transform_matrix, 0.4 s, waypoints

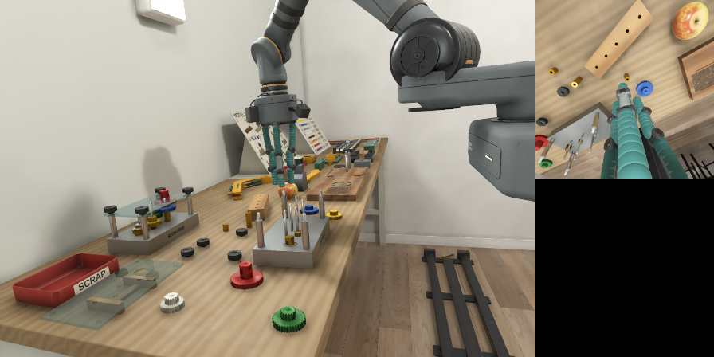R 536 -161 894, -2 1 -100, 21 -98 -1, 28. Base. Camera 268 638 1062, 35 -92 -19, -94 -34 -8
matrix: 0.978 0.209 -0.016 0.536 0.209 -0.978 0.007 -0.161 -0.014 -0.011 -1.000 0.894; gripper: 0.028
base: 0.000 0.000 0.000

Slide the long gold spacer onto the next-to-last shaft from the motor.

matrix: 0.978 0.208 -0.004 0.543 0.208 -0.978 0.003 -0.174 -0.003 -0.004 -1.000 0.858
